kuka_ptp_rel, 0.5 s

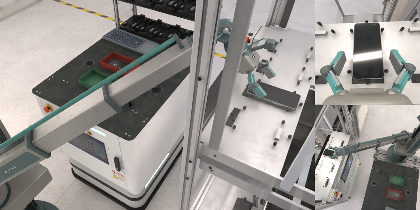R joints -45 118 287 280 -33 -80 -141, 860 645 365, 76 1 -64, 1 -100 0, 96. Torso joints 384. Base. Camera 916 -107 954, -37 60 -71, 85 52 -1

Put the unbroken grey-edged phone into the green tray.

PTP_REL {A1 0.08, A2 -0.32, A3 -0.9, A4 -0.9, A5 0.01, A6 0.29, A7 0.12}
GRIP(59.6)
